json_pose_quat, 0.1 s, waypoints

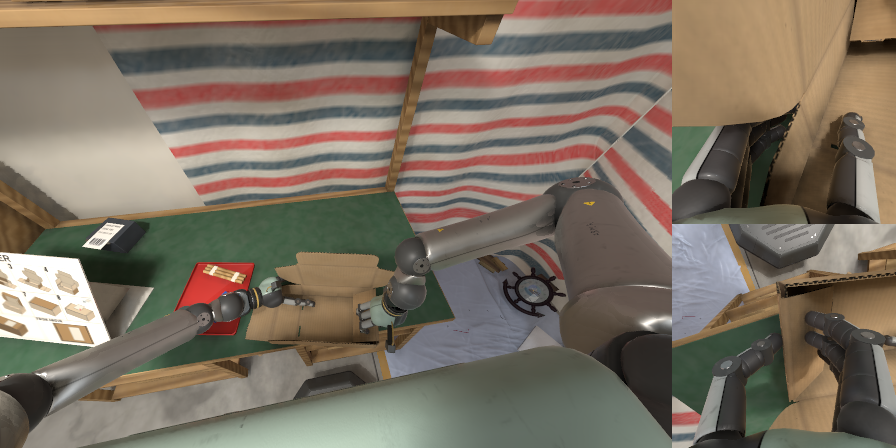R 300 -164 814, 3 11 -99, 22 97 11, 23, tips 0 -10 144, 23 30 146, 0 30 146, -23 47 148. L 478 38 782, 33 -88 -34, -91 -21 -35, 63, tips 0 77 145, 23 12 131, 0 -5 146, -23 -3 145. Base. Head -10 50. Camera 128 -13 1490, 63 -11 -77, -17 -99 0
{"right": {"position": [0.300, -0.164, 0.814], "rotation": [0.007, 0.112, 0.992, 0.056], "gripper": 0.023, "thumb": [0.000, -0.010, 0.144], "index": [0.023, 0.030, 0.146], "middle": [0.000, 0.030, 0.146], "ring": [-0.023, 0.047, 0.148]}, "left": {"position": [0.478, 0.038, 0.782], "rotation": [0.232, 0.574, -0.585, 0.524], "gripper": 0.063, "thumb": [0.000, 0.077, 0.145], "index": [0.023, 0.012, 0.131], "middle": [0.000, -0.005, 0.146], "ring": [-0.023, -0.003, 0.145]}, "base": [0.000, 0.000, 0.000], "head": [-0.173, 0.873]}

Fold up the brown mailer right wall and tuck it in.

{"right": {"position": [0.299, -0.165, 0.811], "rotation": [0.007, 0.111, 0.992, 0.053], "gripper": 0.008, "thumb": [0.000, -0.007, 0.142], "index": [0.023, 0.024, 0.145], "middle": [0.000, 0.025, 0.146]}, "left": {"position": [0.475, 0.040, 0.772], "rotation": [0.212, 0.568, -0.594, 0.529], "index": [0.023, 0.016, 0.128], "middle": [0.000, -0.004, 0.146]}, "head": [-0.183, 0.875]}
